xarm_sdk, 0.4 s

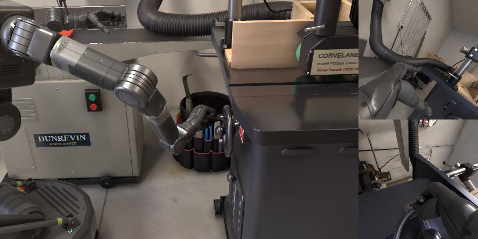R 584 -489 646, 86 -35 -36, 50 50 71, 0, tips 23 45 120, 16 55 126, 7 43 65, -10 38 59, -21 38 54. L 484 -63 944, 38 -87 -32, -92 -32 -22, 96, tips 15 12 123, 21 -106 124, 4 -106 125, -13 -107 122, -28 -104 102. Camera -404 -1277 1368, 62 61 -50, 69 -72 -2
right.set_servo_cartesian([584.0, -488.8, 646.5, 117.0, 37.5, 84.9])
right.set_gripper_position(0)
right.move_thumb(22.9, 45.4, 120.1)
right.move_index(16.1, 54.8, 125.7)
right.move_middle(7.4, 42.9, 64.8)
right.move_ring(-10.1, 37.8, 58.9)
right.move_little(-21.2, 37.9, 54.4)
left.set_servo_cartesian([484.2, -63.1, 943.9, -145.1, -67.2, -103.6])
left.set_gripper_position(850)
left.move_thumb(15.0, 11.9, 123.1)
left.move_index(21.1, -105.6, 124.2)
left.move_middle(4.0, -106.2, 125.3)
left.move_ring(-12.6, -106.9, 121.5)
left.move_little(-28.1, -104.4, 102.2)

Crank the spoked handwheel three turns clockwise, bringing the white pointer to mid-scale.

right.set_servo_cartesian([562.0, -508.2, 701.7, 116.7, 37.6, 84.6])
right.move_thumb(16.8, 58.4, 113.7)
right.move_index(17.5, 46.6, 123.6)
right.move_middle(8.0, 43.3, 66.3)
right.move_ring(-10.3, 37.7, 58.4)
right.move_little(-20.6, 37.9, 54.8)
left.set_servo_cartesian([484.1, -62.6, 944.3, -145.0, -67.2, -103.8])
